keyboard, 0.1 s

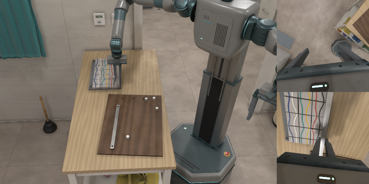R -145 1186 1559, -1 100 -1, 100 1 4, 19. L 482 784 724, 0 100 0, -73 0 68, 128. Base. Camera 1262, 0 65 76, 100 0 0

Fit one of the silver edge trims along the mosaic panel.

R> f3 w11 x10
